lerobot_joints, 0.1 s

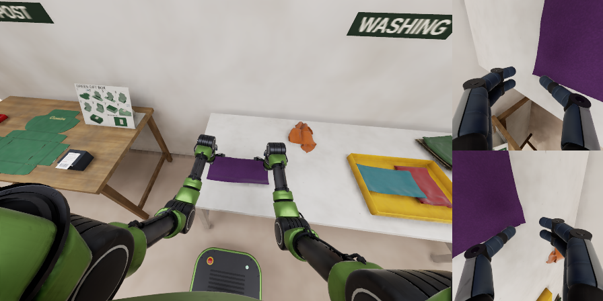R joints -7 20 81 0 -99 9, 679 -157 76, 66 -1 -75, 75 -2 66, 38, tips 0 -28 145, 12 27 146, -12 27 146. L joints -6 19 82 0 -99 4, 679 169 75, 66 -2 -75, -75 2 -66, 38, tips 0 28 145, 12 -27 146, -12 -27 146. Torso joints 642. Base. Head 8 52. Camera 110 10 861, 61 9 -79, 14 -99 0
{"right_j1.pos": -7.4, "right_j2.pos": 19.5, "right_j3.pos": 81.4, "right_j4.pos": 0.1, "right_j5.pos": -99.1, "right_j6.pos": 9.0, "right_grip.pos": 30, "right_thumb_x.pos": 0.0, "right_thumb_y.pos": -28.4, "right_thumb_z.pos": 145.3, "right_index_x.pos": 11.5, "right_index_y.pos": 27.0, "right_index_z.pos": 146.3, "right_middle_x.pos": -11.5, "right_middle_y.pos": 27.2, "right_middle_z.pos": 146.4, "left_j1.pos": -5.6, "left_j2.pos": 19.5, "left_j3.pos": 81.5, "left_j4.pos": 0.0, "left_j5.pos": -99.5, "left_j6.pos": 4.0, "left_grip.pos": 30, "left_thumb_x.pos": 0.0, "left_thumb_y.pos": 28.2, "left_thumb_z.pos": 145.2, "left_index_x.pos": 11.5, "left_index_y.pos": -27.3, "left_index_z.pos": 146.4, "left_middle_x.pos": -11.5, "left_middle_y.pos": -27.1, "left_middle_z.pos": 146.4, "t1.pos": 642.4, "forward.pos": 0.0, "left.pos": 0.0, "turn_left.pos": 0.0, "pan.pos": 8.0, "tilt.pos": 52.0}

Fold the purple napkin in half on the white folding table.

{"right_j1.pos": -7.7, "right_j2.pos": 15.2, "right_j3.pos": 88.2, "right_j4.pos": -0.4, "right_j5.pos": -99.6, "right_j6.pos": 9.1, "right_grip.pos": 26, "right_thumb_x.pos": 0.0, "right_thumb_y.pos": -26.4, "right_thumb_z.pos": 145.3, "right_index_x.pos": 11.5, "right_index_y.pos": 26.0, "right_index_z.pos": 146.3, "right_middle_x.pos": -11.5, "right_middle_y.pos": 26.2, "right_middle_z.pos": 146.4, "left_j1.pos": -5.7, "left_j2.pos": 14.9, "left_j3.pos": 88.7, "left_j4.pos": 0.0, "left_j5.pos": -100.1, "left_j6.pos": 4.0, "left_grip.pos": 24, "left_thumb_x.pos": 0.0, "left_thumb_y.pos": 24.2, "left_thumb_z.pos": 145.2, "left_index_x.pos": 11.5, "left_index_y.pos": -22.3, "left_index_z.pos": 146.4, "left_middle_x.pos": -11.5, "left_middle_y.pos": -23.1, "left_middle_z.pos": 146.4, "t1.pos": 642.4, "forward.pos": 0.1, "left.pos": 0.0, "turn_left.pos": 0.0, "pan.pos": 8.0, "tilt.pos": 52.0}
